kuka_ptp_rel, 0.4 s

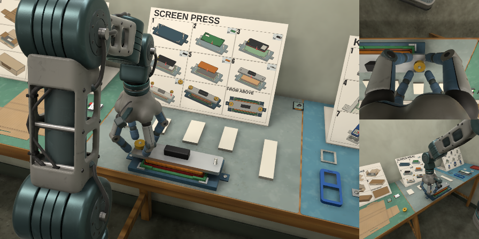R joints -19 -3 13 114 0 53 -41, 540 178 59, 0 0 -100, 47 88 0, 50, tips 0 -34 157, 34 0 157, 0 35 157, -34 0 157. Torso joints 505. Camera 21 -275 647, 67 43 -60, 55 -83 2

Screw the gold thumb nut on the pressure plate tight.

PTP_REL {A1 0.04, A2 -0.07, A3 -1.98, A4 -1.83, A5 0.00, A6 3.81, A7 0.03}
GRIP(50.1)
